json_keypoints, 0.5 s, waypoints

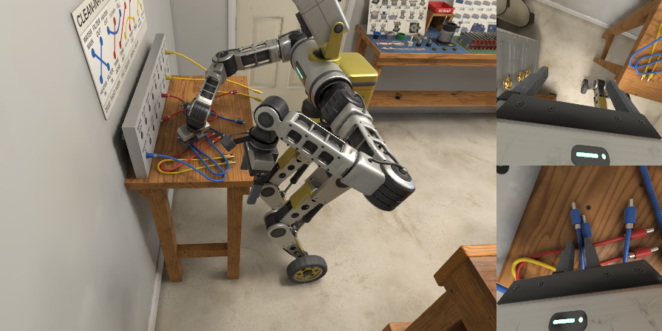R 497 -38 808, 24 -34 -91, -81 -59 0, 20. L 336 380 1012, 20 0 -98, 0 -100 0, 110. Base. Camera 442 920 1590, -14 -71 -69, -99 15 4
{"right": {"points": [467.8, 3.2, 917.0, 513.1, -26.4, 808.1, 481.1, -49.6, 808.2]}, "left": {"points": [312.5, 379.4, 1129.5, 336.1, 314.5, 1011.8, 336.2, 444.5, 1012.0]}, "base": [0.0, 0.0, 0.000]}

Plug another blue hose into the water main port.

{"right": {"points": [461.5, -3.7, 907.9, 513.1, -27.7, 798.5, 467.3, -60.8, 798.7]}, "left": {"points": [313.8, 379.4, 1129.1, 337.2, 314.5, 1011.4, 337.3, 444.5, 1011.5]}, "base": [0.0, 0.1, 0.000]}
